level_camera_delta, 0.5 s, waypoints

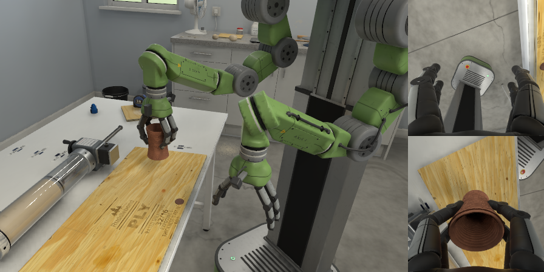R -128 443 830, 0 100 0, 89 0 -46, 40, tips 19 -28 146, 18 28 147, -18 28 146, -18 -27 146. L 124 479 562, 0 100 0, -84 0 54, 126, tips 18 74 147, 18 -74 147, -18 -74 147, -18 74 147. Camera 567, 2 45 89, 100 -5 0

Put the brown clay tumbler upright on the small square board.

R497496506500500500485t500511497i500484496m500483495r500516495 L500500500
